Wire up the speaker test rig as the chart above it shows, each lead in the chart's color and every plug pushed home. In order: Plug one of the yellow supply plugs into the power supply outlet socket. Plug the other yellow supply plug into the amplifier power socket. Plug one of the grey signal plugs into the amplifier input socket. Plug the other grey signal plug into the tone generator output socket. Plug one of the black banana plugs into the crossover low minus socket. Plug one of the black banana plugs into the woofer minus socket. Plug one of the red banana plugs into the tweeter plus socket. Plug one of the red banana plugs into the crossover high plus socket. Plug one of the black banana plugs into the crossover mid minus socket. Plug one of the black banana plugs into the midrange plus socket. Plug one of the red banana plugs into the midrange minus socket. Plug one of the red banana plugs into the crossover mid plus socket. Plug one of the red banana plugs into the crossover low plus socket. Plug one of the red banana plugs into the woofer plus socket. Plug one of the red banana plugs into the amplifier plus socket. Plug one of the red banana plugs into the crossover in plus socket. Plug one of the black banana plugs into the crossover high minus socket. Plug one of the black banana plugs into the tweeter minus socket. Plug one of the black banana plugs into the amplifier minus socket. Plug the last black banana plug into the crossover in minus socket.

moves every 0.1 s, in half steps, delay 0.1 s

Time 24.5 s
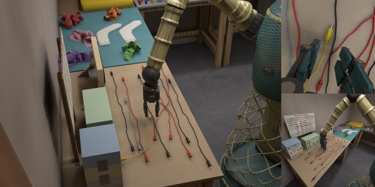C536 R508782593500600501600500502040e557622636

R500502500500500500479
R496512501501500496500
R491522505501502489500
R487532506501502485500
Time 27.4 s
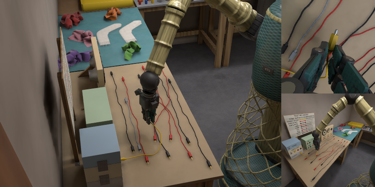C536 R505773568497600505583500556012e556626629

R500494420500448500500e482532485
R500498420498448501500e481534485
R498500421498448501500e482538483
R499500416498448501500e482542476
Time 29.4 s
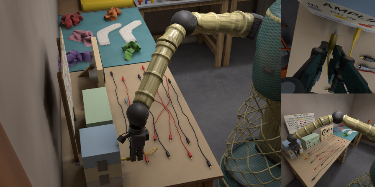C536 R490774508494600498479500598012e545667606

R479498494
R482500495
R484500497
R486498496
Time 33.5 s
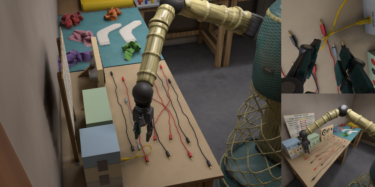C536 R498769537499600499404500529040e533655639

R476530550502448499500e475528546
R472536545502452499500e475534541
R475536533500462500500e481530527
R479534521500476500500e488526514
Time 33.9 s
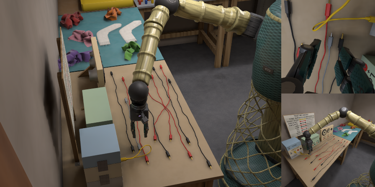C536 R493775547500600499401500489040e528661649

R487530511500488500500
R493528504
R498516501
hold
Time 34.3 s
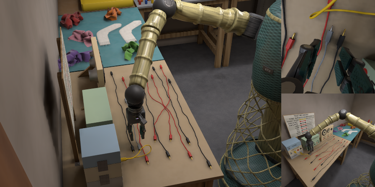C536 R490782551500600499403500478040e526666650

hold
hold
R500500500
R503506501502500499479
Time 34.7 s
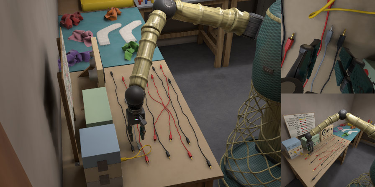C536 R490782551500600499402500478040e526666650

R504518501503500497500
R506528498503500497500
R508534498503500497500
R508536498503500497500
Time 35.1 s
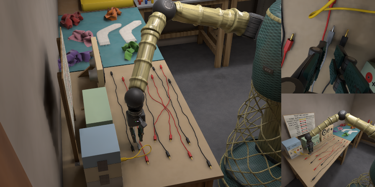C536 R490786551502600501402502478019e525668648

R504536499e494526489
R500528500e494522500
R501520502e496514499
R501510502
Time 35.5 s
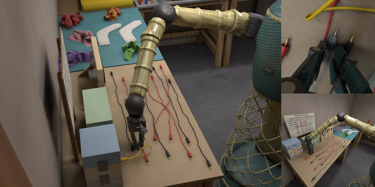C536 R491794550503600502403504478019e524673646

R502504499
R502504499500500500481
hold
hold
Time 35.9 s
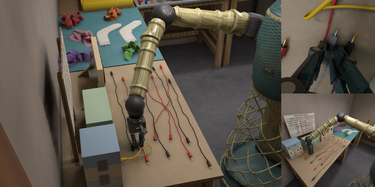C536 R491794551503600502403503478018e524674646

hold
hold
hold
R502486499
R508468498501500502500
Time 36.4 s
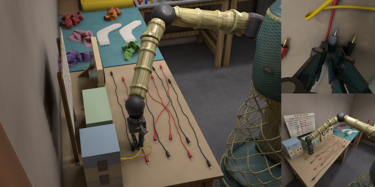C536 R492794551503600502403504478013e524674646

R525454488499500504500
R547452477497498505500
R567474468e516466484
R580504462499500503500e516482470
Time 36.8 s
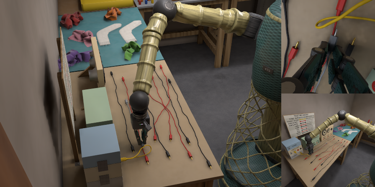C536 R497786548501600501403501477013e527666646

R574532455e513502456
R559544454497500499500
R538540461
R518526471497500499510
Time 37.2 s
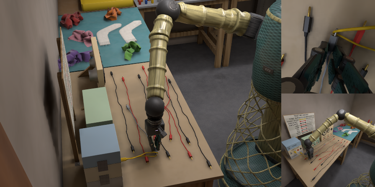C536 R512791539500600500403500477013e529666637

R506510486500500500506
hold
R502498499
R502500499
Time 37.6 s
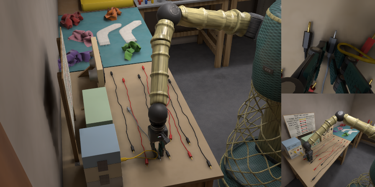C536 R514795535500600500403500478019e530668633

R501502497511500503500
R500504500520500504500
R501502497514500504500
R500502500505500503500
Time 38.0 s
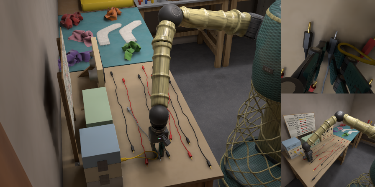C536 R515795535499600507403500477019e532668628

hold
hold
R500504500503500501481
hold
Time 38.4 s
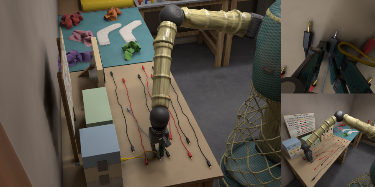C536 R515795535498600509403500477019e533668627

R500504500500500500500
hold
hold
hold
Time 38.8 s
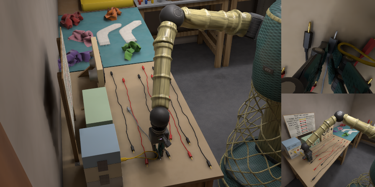C536 R515795535498600510403500477013e533668627

R500486500
R500466500e500484513
R503442495497504499500e502472518
R506430487494512500500e505464517
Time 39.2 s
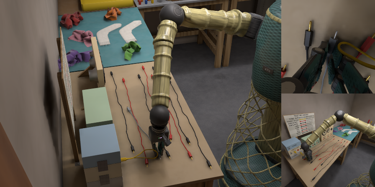C536 R515791535498600510403500477013e533666628

R509416468489524499500e511458515
R511406450485538499500e515456508
R513404437483548499500
R514412431485552500500
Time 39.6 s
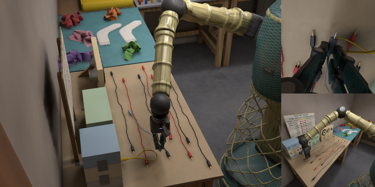C536 R516774529499600502400499495013e536657631

R515420428490554501500
R515426428496556501500
R514432431498556501500e545476444
R511434429498554501500e541486445
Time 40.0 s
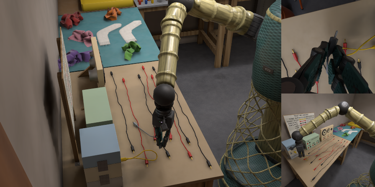C536 R519756514498600496407500535013e544648623

R504448434500548500500
R496464440500542500500
R484494457500534500500
R473520475499532503500
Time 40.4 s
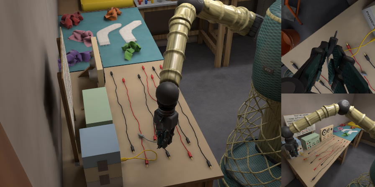C536 R520745499497600497426500567013e553647610

R461550496499538503500
R452572509498544501500
R443586518498548501500e481550487
R432588517500548500500e481562485
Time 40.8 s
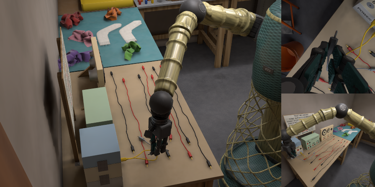C536 R512754497496600498448500586013e553654604

R432576511500540500500e484566482
R438560503499530503500e487562479
R453538496499516503500e493550483
R467520496e496536487
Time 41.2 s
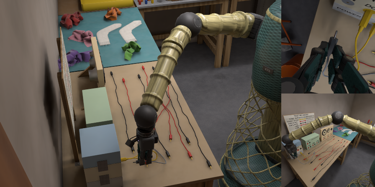C536 R498771499496600499477500597013e550668600

R482508497501500502500e498520494
hold
hold
hold
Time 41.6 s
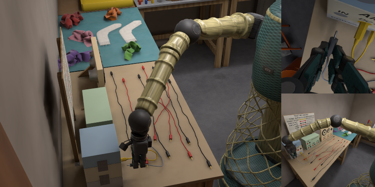C536 R493774499495600499479500598013e549673598

R490504495
R479506492498500501500
R477506493
R479500494
